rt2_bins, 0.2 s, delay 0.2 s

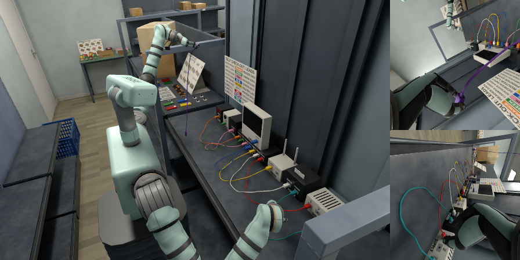R 456 -330 120, 68 -14 -72, 21 98 0, 14, tips 12 20 105, 13 58 105, 5 36 62. L 463 498 574, 93 1 -38, -1 100 0, 5, tips 13 -27 104, 13 -51 105, 6 -38 53. Base. Camera -13 -774 882, 27 80 -53, 93 -36 -7

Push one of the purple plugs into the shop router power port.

0 128 128 128 128 128 128 209 128 128 128 128 128 128 128 128 128 127 127 128 128 128 128 255 128 128 128 128 128 128 128 128 128 128 128 128
